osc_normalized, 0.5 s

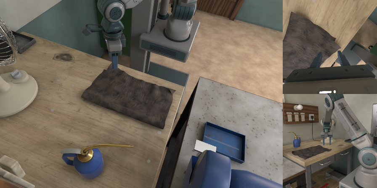R -110 -486 71, 0 -1 -100, -59 81 -1, 52. Camera 162 -979 590, -16 59 -79, 93 36 8

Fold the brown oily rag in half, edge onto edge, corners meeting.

[-0.084, 0.091, 0.008, -0.005, -0.006, -0.018, 0.06]
